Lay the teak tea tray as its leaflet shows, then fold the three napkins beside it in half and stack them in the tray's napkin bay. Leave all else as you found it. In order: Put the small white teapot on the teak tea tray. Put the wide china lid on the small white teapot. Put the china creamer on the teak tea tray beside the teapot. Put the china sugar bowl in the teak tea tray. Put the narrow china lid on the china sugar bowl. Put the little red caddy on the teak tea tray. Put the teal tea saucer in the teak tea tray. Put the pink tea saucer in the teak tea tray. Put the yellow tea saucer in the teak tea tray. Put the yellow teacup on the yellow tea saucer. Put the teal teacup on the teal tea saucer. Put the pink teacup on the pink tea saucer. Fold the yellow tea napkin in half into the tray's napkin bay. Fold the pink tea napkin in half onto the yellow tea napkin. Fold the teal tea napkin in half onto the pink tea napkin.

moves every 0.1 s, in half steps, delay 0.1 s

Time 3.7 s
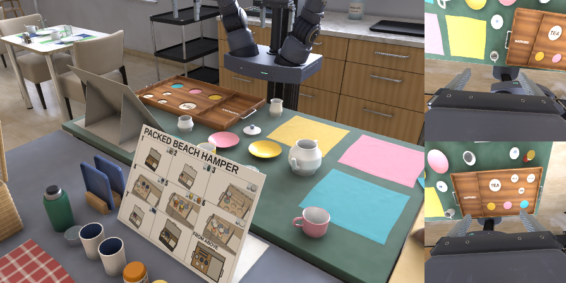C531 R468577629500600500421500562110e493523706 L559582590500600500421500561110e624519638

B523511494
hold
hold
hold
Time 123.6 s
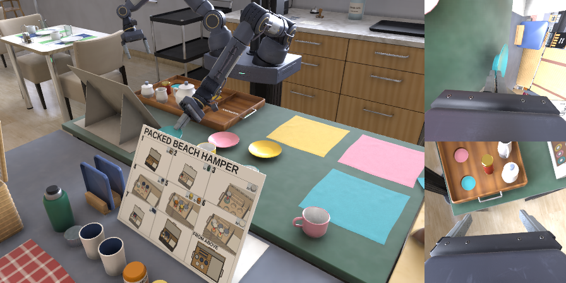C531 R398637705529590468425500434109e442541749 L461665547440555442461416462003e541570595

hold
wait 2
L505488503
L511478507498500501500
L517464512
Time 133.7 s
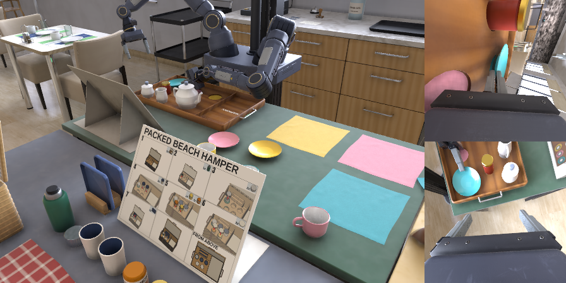C531 R398637705529590468425500434109e442541749 L455672689430546556464411528011e548641599

hold
L501500502501500502505
hold
hold
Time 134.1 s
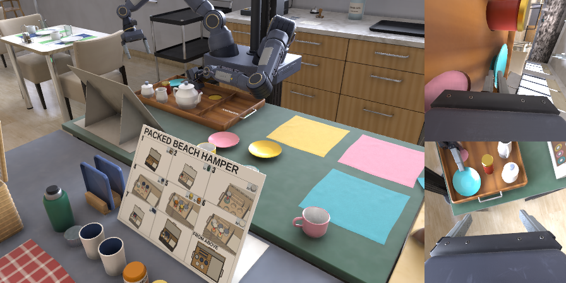C531 R398637705529590468425500434109e442541749 L455672689430545556465411528013e548642599

hold
L503498500500500500505
hold
L501498502500500500504
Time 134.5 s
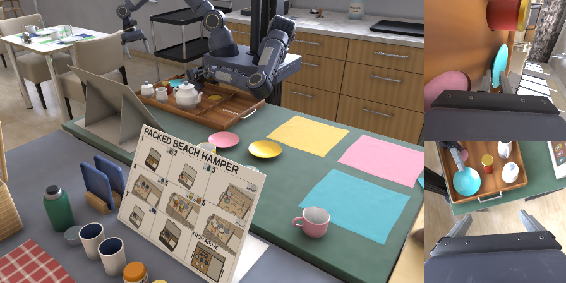C531 R398637705529590468425500434109e442541749 L455672689430545556465411528022e548642599

hold
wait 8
L503498497
L506498495
L511498494
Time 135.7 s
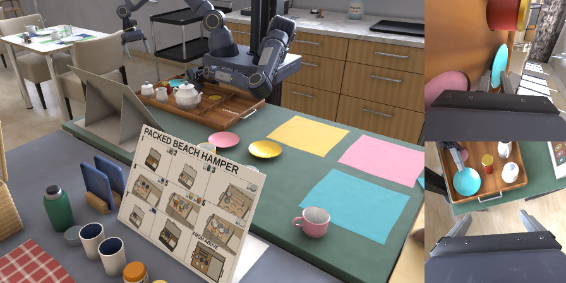C531 R398637705529590468425500434109e442541749 L455672689430545556465411528022e549641599

L515498493
L514498491
L515498490
L514498489
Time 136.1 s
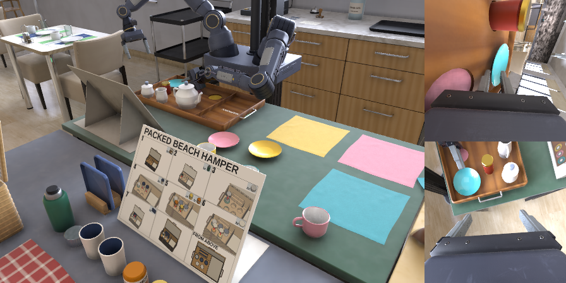C531 R398637705529590468425500434109e442541749 L457672687430545556465411528022e551641597

L514498491
L512494493
L512492493
L511490494
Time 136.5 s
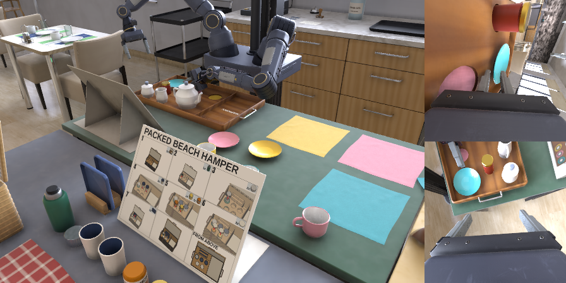C531 R398637705529590468425500434109e442541749 L459671686430545556465411528022e554640596

L511488494
L511486494
L511486494
L509488495
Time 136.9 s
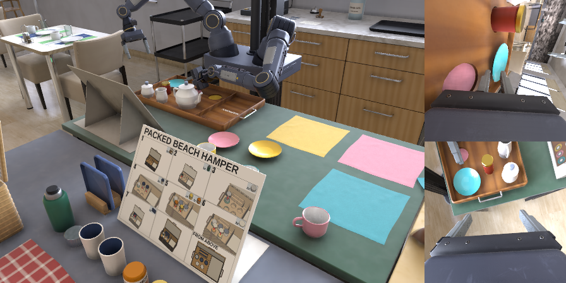C531 R398637705529590468425500434109e442541749 L461669684430545556465411528022e555638594

L511488494
L511488494
L511486494
L509488495
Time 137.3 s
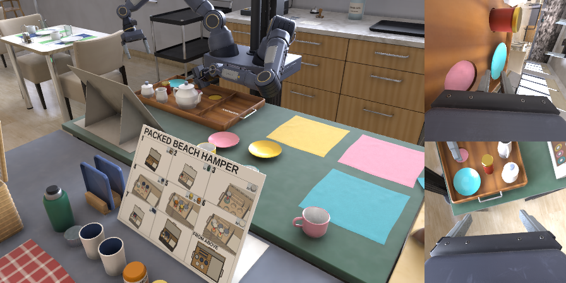C531 R398637705529590468425500434109e442541749 L463667683430545556465411528022e557637593

L511488494
L509490495e501484492
L507492497
hold
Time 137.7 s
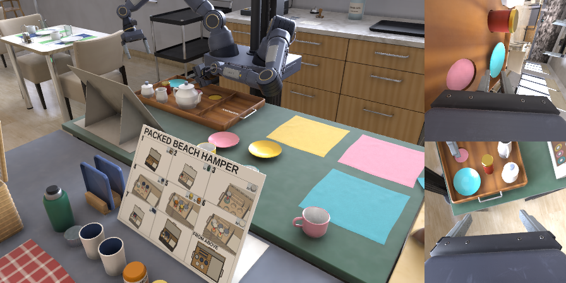C531 R398637705529590468425500434109e442541749 L464665682430545556465411528022e558634591

hold
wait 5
L509494492
L519490485
L530484476499498498500
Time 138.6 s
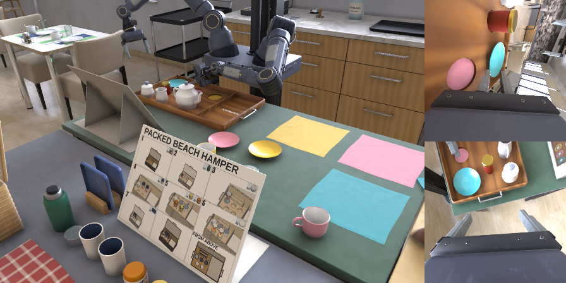C531 R398637705529590468425500434109e442541749 L465664681430545556465411528022e559633590

L537480470497498500504
L547476459
L553474452500498500500e563438470
L557470449
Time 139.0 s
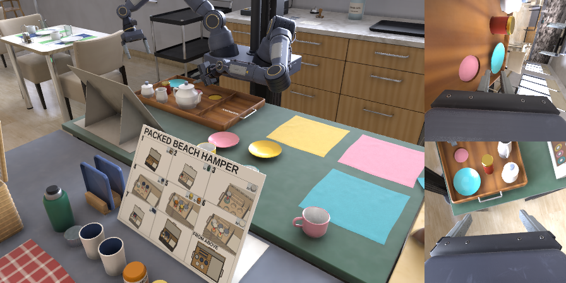C531 R398637705529590468425500434109e442541749 L475659672429546554464411528024e570624585

L558470451
L558472451500498500500
L558470451499498498500
L558470451499498498500
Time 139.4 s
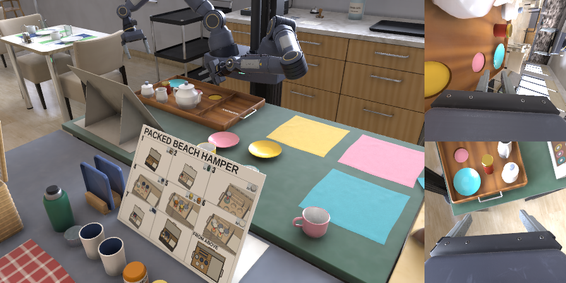C531 R398637705529590468425500434109e442541749 L486653661429546553463411528026e585607581

L558470451
L557470449500498500500
L557472449e531348532
L552476447500498500500e521362542
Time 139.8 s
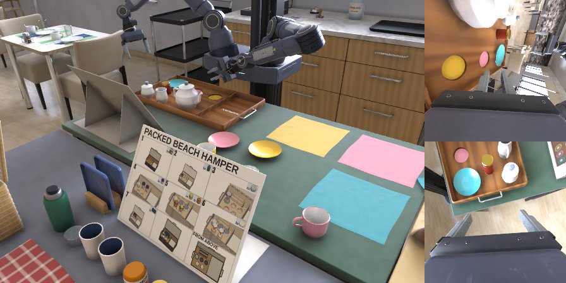C531 R398637705529590468425500434109e442541749 L498647651428547552462412528026e595577584

L550480444500498500500e518384547
L543484439499490498500e531418544
L540488432500480497500e546446540
L536492427500476497500e549466535
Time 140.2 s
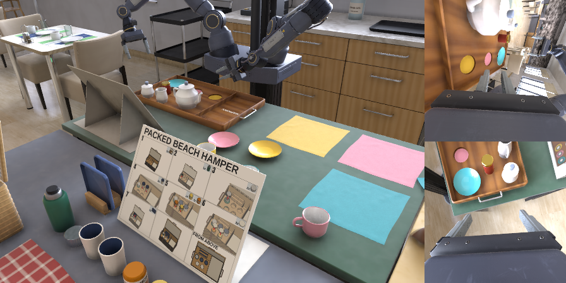C531 R398637705529590468425500434109e442541749 L506644640426548548460412526026e601559593

L534496421499474498500e544472532
L530500419499474498500e535478528
L528502420499474498500e531482526
L530500419499474498500e529484526
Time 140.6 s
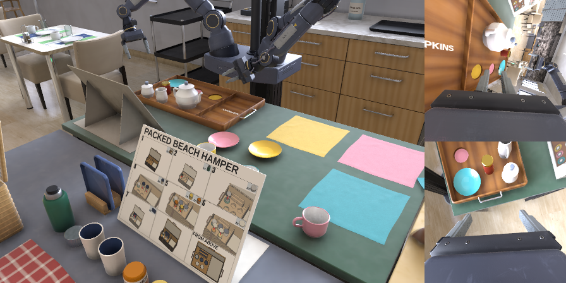C531 R398637705529590468425500434109e442541749 L512644623420549533455413518026e609553600

L531500421500474497500e525484524
L531500418500474497500e522486521
L530500422499474498500
L530500422499474498500
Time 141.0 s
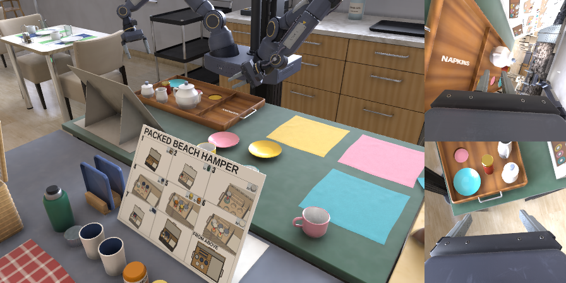C531 R398637705529590468425500434109e442541749 L519644604415551516450414509026e614550604

L531500421499474498500
L531500418497474497500
L530502422497474497500e513500507
L524506424500474497500e516510500
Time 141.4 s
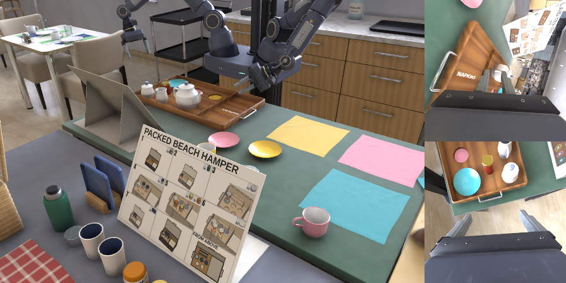C531 R398637705529590468425500434109e442541749 L525644588415553500447415500026e616549607

L520512422500474497500
L511520422499476498500
L505526427499480498500
L499532426500480500500
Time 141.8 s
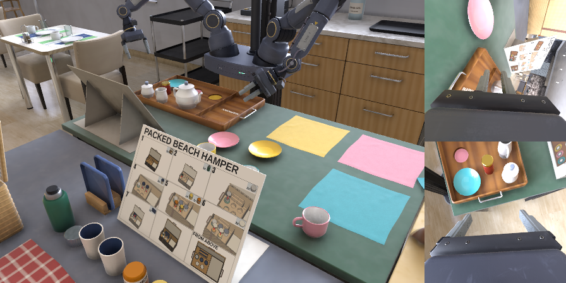C531 R398637705529590468425500434109e442541749 L528647574417554487447416492026e618554604

L495536427500480500500e509556470
L491538428500478500500
L491540432500480497500
L489548442500482497500
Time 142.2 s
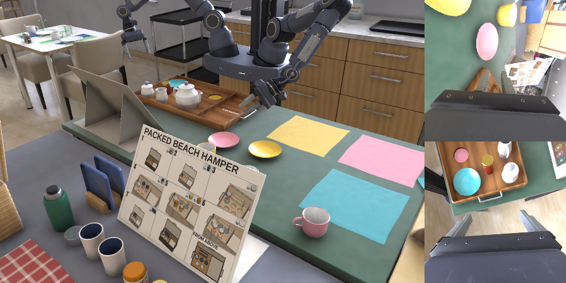C531 R398637705529590468425500434109e442541749 L526656556420554474448416483026e618566597

L488554456499486498500
L490554472e515584480
L491550486
L495538497
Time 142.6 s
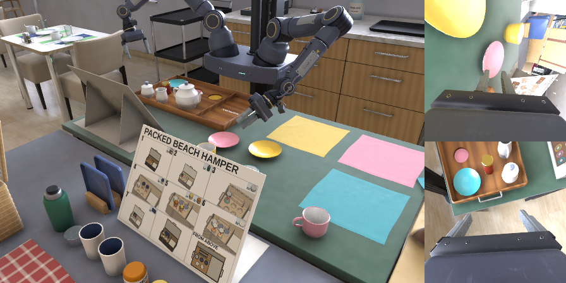C531 R398637705529590468425500434109e442541749 L524666550422555469449416480026e620581593

L496528501
L500514500
hold
hold
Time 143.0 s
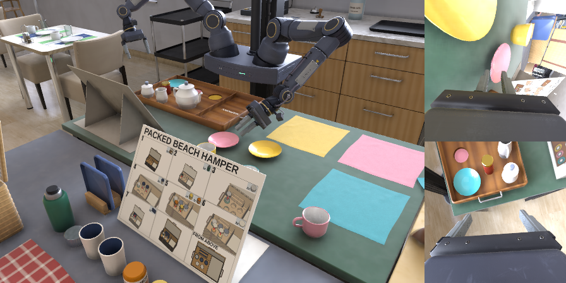C531 R398637705529590468425500434109e442541749 L523672550422555469449416480026e620586592

hold
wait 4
L498502501
L497506500
L497508500
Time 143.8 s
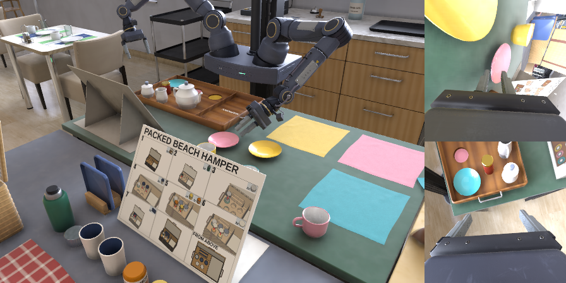C531 R398637705529590468425500434109e442541749 L522672550422555469449416480026e620587592

L496510498501500502500
L496512498
L493510498
L493506498
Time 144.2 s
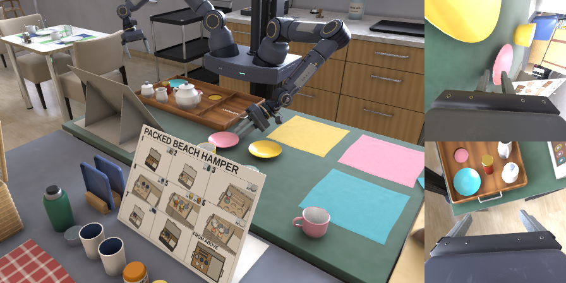C531 R398637705529590468425500434109e442541749 L521675549422555470449416480026e619588590

L489502496
L488500494
L486498496
L489498496
